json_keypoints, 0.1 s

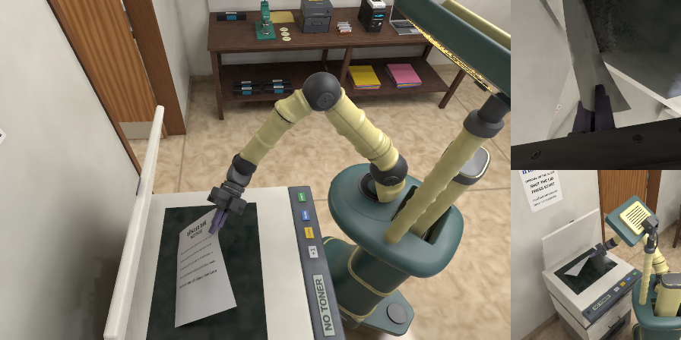R 355 521 1086, -21 87 -44, -49 -49 -72, 2. Camera -5 738 1867, 42 -47 -78, -75 -66 -1
{"arm": {"points": [381.2, 416.2, 1139.0, 360.7, 525.8, 1093.4, 350.2, 515.2, 1077.8]}}

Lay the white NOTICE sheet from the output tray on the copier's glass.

{"arm": {"points": [372.6, 396.4, 1110.4, 352.9, 507.3, 1067.6, 343.5, 497.9, 1052.4]}}
